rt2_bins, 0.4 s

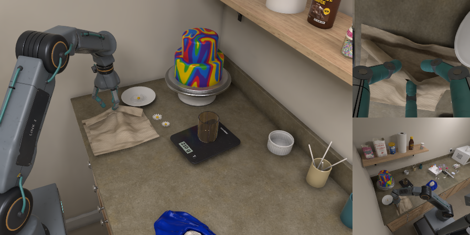R 438 449 79, 0 0 -100, 97 -23 0, 35, tips 0 -26 146, 22 13 146, -22 13 146. Camera 253 -604 844, 32 71 -62, 92 -40 1

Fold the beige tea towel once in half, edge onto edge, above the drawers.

0 123 126 127 128 128 186 192 128 128 128 128 128 128 128 128 128
